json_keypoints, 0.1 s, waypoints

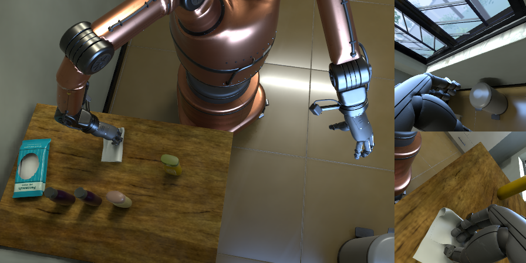R 100 -564 14, -9 -7 -99, 77 63 -12, 14, tips 13 27 104, 17 53 105, 3 54 105, -10 51 102. L 607 -62 292, 0 0 -100, -100 0 0, 81, tips 13 10 103, 18 -89 104, 3 -89 105, -11 -90 102. Camera 628 -536 1131, -30 19 -93, 58 81 -2
{"right": {"points": [111.6, -555.3, 132.9, 87.5, -574.7, 15.8, 113.2, -553.5, 11.8], "thumb": [12.5, 27.2, 103.7], "index": [17.3, 52.9, 104.7], "middle": [3.5, 53.8, 104.8], "ring": [-10.4, 50.7, 102.1]}, "left": {"points": [606.8, -62.4, 412.2, 556.4, -62.4, 292.3, 657.0, -62.4, 292.2], "thumb": [12.6, 10.3, 103.3], "index": [17.8, -89.0, 104.3], "middle": [3.4, -89.5, 105.3], "ring": [-10.6, -90.1, 102.1]}}

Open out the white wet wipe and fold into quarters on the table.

{"right": {"points": [102.7, -563.2, 131.8, 86.4, -575.7, 12.3, 112.8, -553.9, 11.3], "thumb": [12.6, 25.4, 104.0], "index": [17.3, 52.9, 106.0], "middle": [3.5, 52.3, 105.2], "ring": [-10.4, 48.7, 102.1]}, "left": {"points": [606.6, -62.6, 412.4, 556.3, -62.6, 292.4, 656.9, -62.6, 292.3]}}
